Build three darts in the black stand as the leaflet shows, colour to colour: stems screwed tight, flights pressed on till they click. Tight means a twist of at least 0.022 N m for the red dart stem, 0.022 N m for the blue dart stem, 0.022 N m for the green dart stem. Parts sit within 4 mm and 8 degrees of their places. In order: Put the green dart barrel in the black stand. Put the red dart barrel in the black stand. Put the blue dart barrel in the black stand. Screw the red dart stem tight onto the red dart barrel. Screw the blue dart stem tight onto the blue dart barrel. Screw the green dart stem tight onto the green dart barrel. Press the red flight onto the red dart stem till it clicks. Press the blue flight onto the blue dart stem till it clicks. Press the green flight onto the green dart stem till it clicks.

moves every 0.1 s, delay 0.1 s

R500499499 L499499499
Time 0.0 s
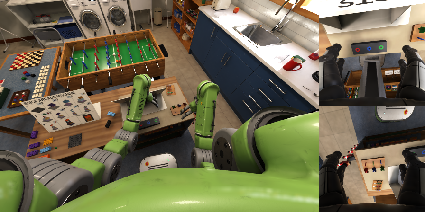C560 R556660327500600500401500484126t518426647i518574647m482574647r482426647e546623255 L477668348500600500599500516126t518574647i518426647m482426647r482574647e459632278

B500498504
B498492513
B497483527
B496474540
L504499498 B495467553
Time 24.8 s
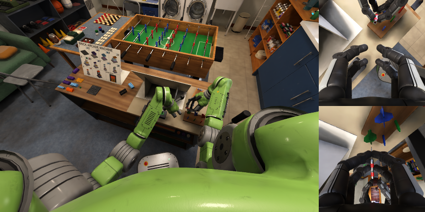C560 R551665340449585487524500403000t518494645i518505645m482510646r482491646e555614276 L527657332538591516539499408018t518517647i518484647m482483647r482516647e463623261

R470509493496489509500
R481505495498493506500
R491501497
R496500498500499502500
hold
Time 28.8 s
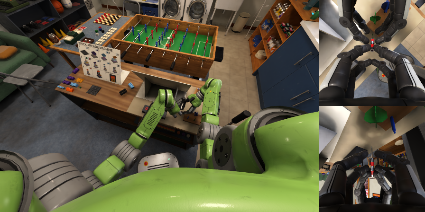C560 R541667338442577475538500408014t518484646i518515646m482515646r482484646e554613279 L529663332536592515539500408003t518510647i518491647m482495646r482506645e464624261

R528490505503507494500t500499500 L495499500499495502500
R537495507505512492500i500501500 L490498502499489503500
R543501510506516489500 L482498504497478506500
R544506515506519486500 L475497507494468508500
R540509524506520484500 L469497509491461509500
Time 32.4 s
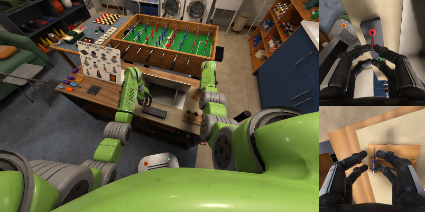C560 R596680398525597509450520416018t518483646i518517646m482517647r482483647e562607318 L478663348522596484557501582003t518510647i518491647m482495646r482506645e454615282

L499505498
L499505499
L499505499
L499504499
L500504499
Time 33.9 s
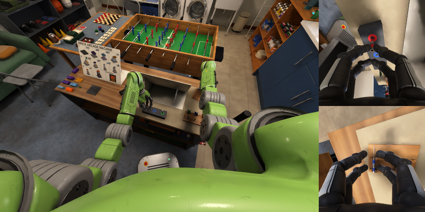C560 R596680398525597509450520416018t518483646i518517646m482517647r482483647e562607318 L478672348521596484557501582003t518510647i518491647m482495646r482506645e454619281

R499503498 Lt500495498i500507497m500505498r500495498
R499507498 L499498499t500501500i500500501m500500501r500500501
R498511499500499499500 L500495499i500499500m500499500r500501500
R499512500 L501492498500501500500t500502500i500499500m500498500r500502500
R499509499 L505487497501507501500t500502500i500498499m500498499r500502499
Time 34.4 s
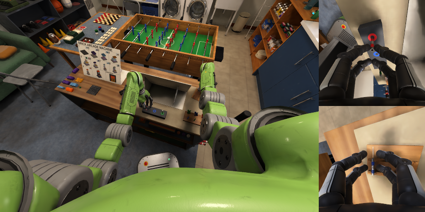C560 R595684398525596508451520415018t518483646i518517646m482517647r482483647e562607318 L478670348521596484557501582006t518512647i518489648m482493646r482507646e454619281

R499504498t500502500i500498500m500497500r500503500 L511484495503514503500t500503499i500497499m500497499r500503499
Rt500505500i500496500m500494500r500505500 L521485492506526506500t500505499i500493499m500492500r500507500
Ri500496500r500505500 L529488488509536508500t500504500i500494500m500492501r500507501
Rt500505500i500496500m500494500r500506500 L535489486512542508500i500496500r500506501
Rt500505500i500495500m500494500r500506500 L537491485513545506500i500499500
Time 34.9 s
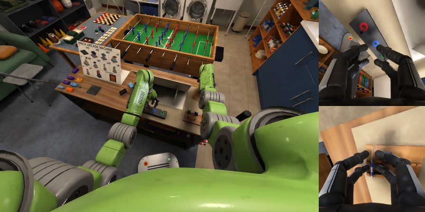C560 R595686398525596509451520415010t518488646i518514646m482512647r482487647e562608319 L488664344506599489585500552017t518517646i518483647m482486646r482514646e460615279

Rt500505500m500494500r500506500 L537492485515547503500m500498500
Rt500505500i500495500m500499499r500501499 L536493485515547501500
Rt500505500i500495500 L535493484515547498500m500499500
Rt500503500i500495500 L535493485515547496500
Rt500501499i500498499m500495498r500505498 L535494485514547493500
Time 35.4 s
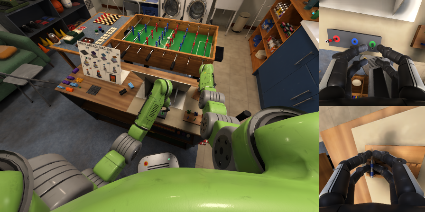C560 R595686398525596509451520415000t518494647i518508647m482511647r482489647e561608319 L506660338504599513596500471018t518517647i518483647m482483646r482516646e465617267

Rt500504497i500493496m500490496r500510496 L534493486512546491500
Rt500506496i500490494m500485494r500514494 L531493487510543490500
Ri500492496 L528494489508539489500
R499496499r500513495 L521496492505529491500
R499493499 L512497495503518494500
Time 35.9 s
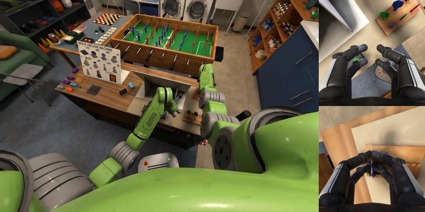C560 R595686398525596509451520415000t518495645i518505645m482509646r482490646e562608319 L524657332532593518549500413018t518517647i518483647m482483646r482516646e463621259

R499485499 L505498498501509496500
R500478498
R500476498
R499481498
R499489499
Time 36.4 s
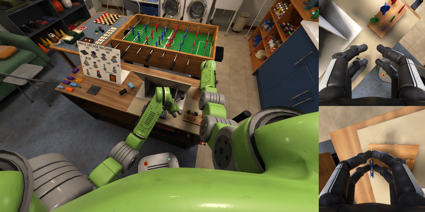C560 R595678398525596509451521415000t518495646i518506646m482509646r482490647e561608317 L527657331538591516539500408018t518517647i518483647m482483646r482516646e462621259

hold
R499498499
hold
hold
R496496492501498502500 L499499498
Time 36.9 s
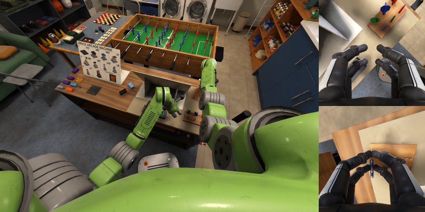C560 R595676398525596509451521415000t518495646i518506646m482509646r482490647e561607317 L526657331538591516539500408018t518517647i518483647m482483646r482516646e462621259

R493494484502495505500
R487492471502490509500
R481488460503486512500
R476485451503484515500
R474484447502482517500
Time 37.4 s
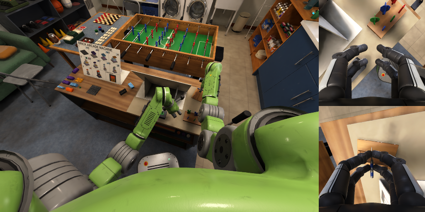C560 R589673385510598516462519409000t518495646i518506646m482509646r482490647e560615304 L526657331538591516539500408018t518517647i518483647m482483646r482516646e462621259

R474484446500481518500
R473484446499480518500
R473484447498480518500
R473485448497479518500
R470488452495479518500
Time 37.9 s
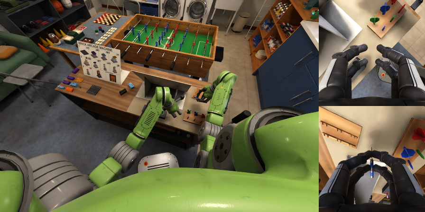C560 R574664359476596514490512401000t518495646i518506646m482509646r482490647e558620282 L526657332538591516539500408018t518517647i518483647m482483646r482516646e462621260

R466492456494479518500
R459500465493479518500
R453507475492479517500
R450512483492480516500
R453513488493482514500
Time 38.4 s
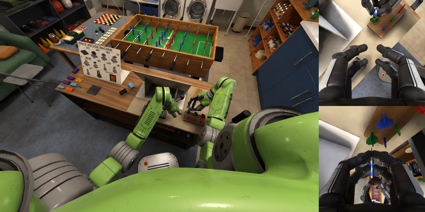C560 R554663341447585491524504403000t518495646i518506646m482509646r482490647e556615275 L526657332538591516539500408018t518517647i518483647m482483646r482516646e462621260

R464510492494487510500
R476506495496491506500
R488503496
R495501497
R498499498500500501500
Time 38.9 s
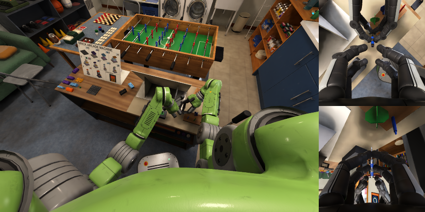C560 R540667337440576475540501408000t518495646i518506646m482509646r482490647e554614279 L527657331538591516539500408018t518517647i518483647m482483646r482516646e462621259

R499499499
hold
hold
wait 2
R499500499
hold
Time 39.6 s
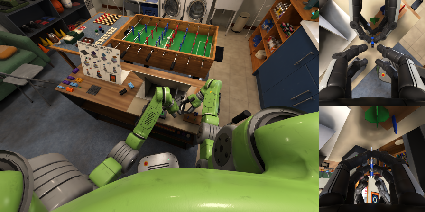C560 R540667337440576475540502408000t518495646i518506646m482509646r482490647e554614279 L527657332538591516539500408018t518517647i518483647m482483646r482516646e462621260

hold
hold
L501504499
L502508499
L503511500501500500500
L504512501
